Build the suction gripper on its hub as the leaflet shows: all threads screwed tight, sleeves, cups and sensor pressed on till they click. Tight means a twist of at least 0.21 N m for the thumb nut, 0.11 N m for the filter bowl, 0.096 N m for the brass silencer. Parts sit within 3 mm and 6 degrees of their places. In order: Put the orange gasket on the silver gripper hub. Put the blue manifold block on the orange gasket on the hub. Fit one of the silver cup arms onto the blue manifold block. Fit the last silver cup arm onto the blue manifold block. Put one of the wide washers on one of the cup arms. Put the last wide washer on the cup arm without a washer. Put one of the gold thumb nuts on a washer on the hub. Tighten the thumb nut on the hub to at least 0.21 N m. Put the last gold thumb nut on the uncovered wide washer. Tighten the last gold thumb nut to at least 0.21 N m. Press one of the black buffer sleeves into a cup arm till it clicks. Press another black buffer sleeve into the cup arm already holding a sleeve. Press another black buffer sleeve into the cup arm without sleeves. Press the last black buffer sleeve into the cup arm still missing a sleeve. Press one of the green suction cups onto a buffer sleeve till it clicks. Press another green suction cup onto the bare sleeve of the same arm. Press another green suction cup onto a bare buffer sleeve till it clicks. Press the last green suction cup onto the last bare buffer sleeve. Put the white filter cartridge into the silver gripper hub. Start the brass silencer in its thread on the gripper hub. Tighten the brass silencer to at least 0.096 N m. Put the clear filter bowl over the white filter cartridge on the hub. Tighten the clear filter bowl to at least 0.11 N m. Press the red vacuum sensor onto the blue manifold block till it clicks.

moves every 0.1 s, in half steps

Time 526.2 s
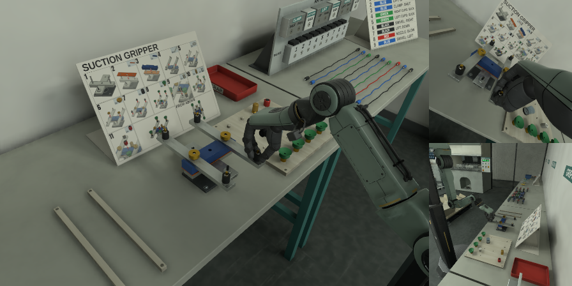C538 R534644418496600503428495569007t520543648i531571650m508569649r486551568e606622333

hold
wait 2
R499496498t502521492i498489496m500491496
R499496498500498500500t501509497i499495498m500496498
Rt500499500i499500500m500500499
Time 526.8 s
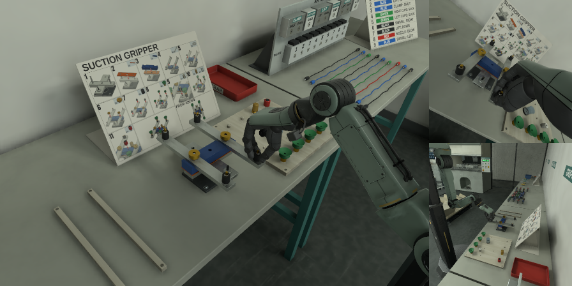C538 R534644418496600503428495569008t520543648i531571650m508569649r486551568e606622333

R499496498500498500500i500501500m500501500
R499496498i500501500
R500494500500498500500t500500499i500501500m500501500
R501480502t500498500i500502500m500502500
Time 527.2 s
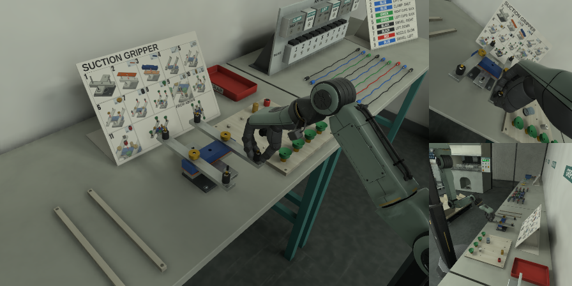C538 R534644418496600503427495568012t520541648i531573650m508571649r486551568e606622334

R506464506t500499500
R527466524t500495500i500505500m500505500r500499502
R548478547502500499500t500492500i500507499m500508500r500498506
R562502560504502498500t500489501i500510500m500511501r501499506
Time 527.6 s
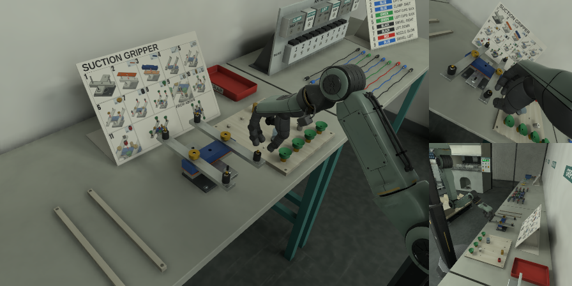C538 R537637421496600503427495568019t519538648i531576650m508575649r486551569e604622338

R564528565t500488501i500511500m500512501r501499507
R563546562501502497500t500490500i500510500m501510500r501499506
R558554557504502498500t500493500r500499505
R548556547504502498500
